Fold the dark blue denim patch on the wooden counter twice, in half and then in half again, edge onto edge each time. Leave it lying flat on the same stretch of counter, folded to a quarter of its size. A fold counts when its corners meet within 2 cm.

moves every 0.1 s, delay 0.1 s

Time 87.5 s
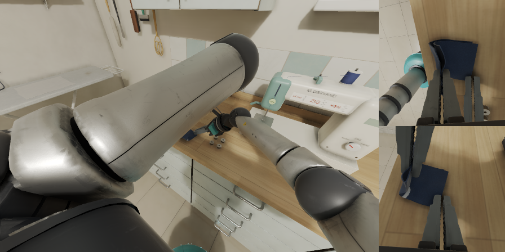C542 R505608361442570542558500581004e555556271 L493601355486595471560531573003e514520310

L509511506491507508500
L508513506493507506500
L506512505495505503500
L505509503498504502500
L503506502
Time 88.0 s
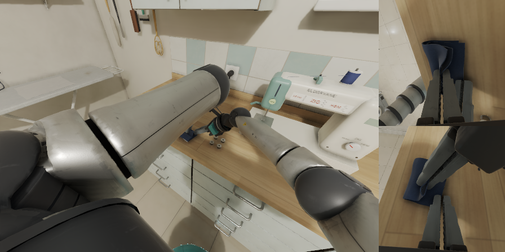C542 R505608361442570542558500581004e555556271 L497606357474589462563545563003e508531316

hold
hold
hold
L500503502500499499500
L499505503
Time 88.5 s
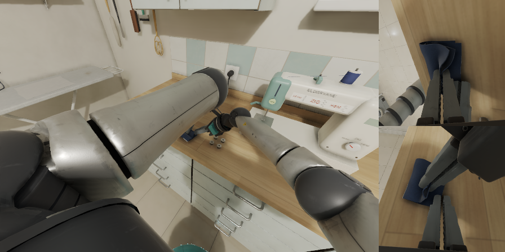C542 R505608361442570542558500581004e555556271 L497607358474589463564545563003e507532316

L499504502499499500500
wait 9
L500503501
hold
hold
R504499496
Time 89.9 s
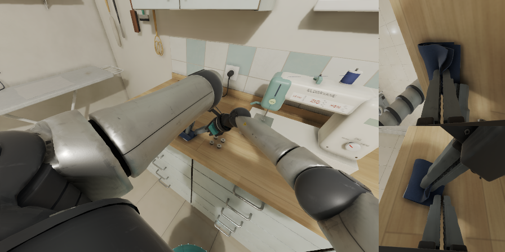C542 R505608361442570542558500581004e555556271 L497608358474588462563546563003e505534318

R508495491499501499500
R513492486499501500500 L500502501
R512490481
R503491478
R491491478
